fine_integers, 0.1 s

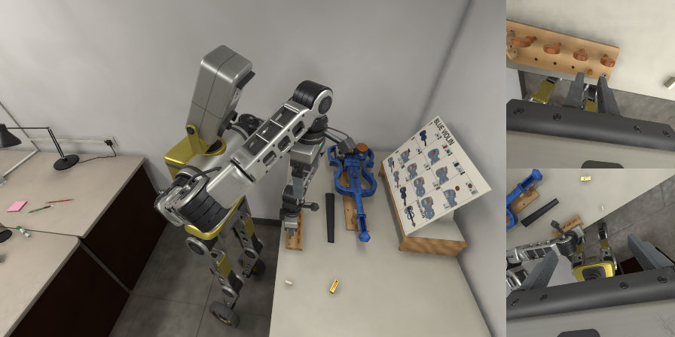R 397 -73 495, 0 0 -100, 0 -100 0, 110. L 320 37 76, 0 0 -100, 30 -95 0, 21. Base. Camera 524 -513 931, -40 63 -66, 88 47 -9
39740,-7251,49469,31412,-6,5,11000,32034,3650,7613,31041,4819,31,2141,0,0,0

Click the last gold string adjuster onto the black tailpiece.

39734,-7265,49470,31416,-3,8,11000,32047,3729,7366,31014,4822,63,2141,1,-4,-2
